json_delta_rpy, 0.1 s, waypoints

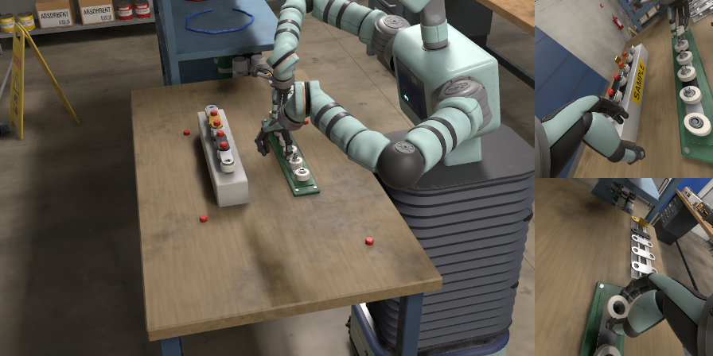R 428 -265 55, 26 17 -95, -47 -84 -28, 30, tips 14 17 104, 20 61 105, 5 59 105. L 505 98 132, 0 0 -100, -71 70 0, 50, tips 13 -8 105, 20 -70 105, 5 -70 105. Base. Camera 771 1465 936, -15 -83 -53, -98 20 -4

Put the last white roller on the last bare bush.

{"right": {"position": {"x": -1.6, "y": -0.8, "z": -0.5}, "rotation": {"roll": -0.1, "pitch": 0.4, "yaw": 0.0}, "grip": 0.20, "thumb": {"thumb_x": 1.0, "thumb_y": 16.9, "thumb_z": -3.9}, "index": {"index_x": -1.3, "index_y": -8.7, "index_z": -1.7}, "middle": {"middle_x": -0.1, "middle_y": -5.6, "middle_z": -1.7}}, "left": {"position": {"x": 0.2, "y": 0.3, "z": -0.1}, "rotation": {"roll": 0.1, "pitch": 0.0, "yaw": 0.0}, "thumb": {"thumb_x": 0.1, "thumb_y": 0.7, "thumb_z": 0.0}, "index": {"index_x": 0.0, "index_y": -0.2, "index_z": 0.0}, "middle": {"middle_x": 0.0, "middle_y": -0.2, "middle_z": 0.0}}}
